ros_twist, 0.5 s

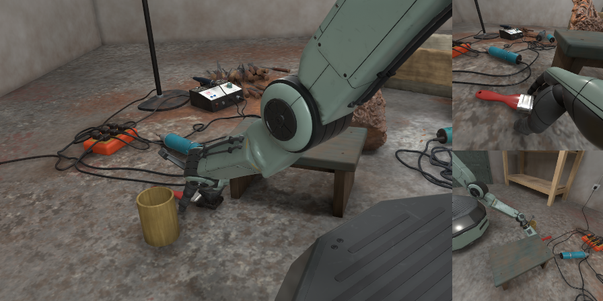R 773 -28 18, 48 21 -85, 39 -92 0, 48, tips 20 9 149, 20 101 150, 8 52 89, -13 48 80. Camera -53 385 606, 75 -48 -45, -57 -82 -8

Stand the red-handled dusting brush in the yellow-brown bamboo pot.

twist: {linear: {x: 0.000, y: 0.000, z: 0.000}, angular: {x: 0.00, y: 0.00, z: 0.00}}
gripper: {position: 0.036}
thumb: {thumb_x: 0.000, thumb_y: 0.011, thumb_z: 0.000}
index: {index_x: 0.000, index_y: -0.012, index_z: 0.000}
middle: {middle_x: 0.000, middle_y: 0.000, middle_z: 0.000}
ring: {ring_x: 0.000, ring_y: 0.000, ring_z: 0.000}
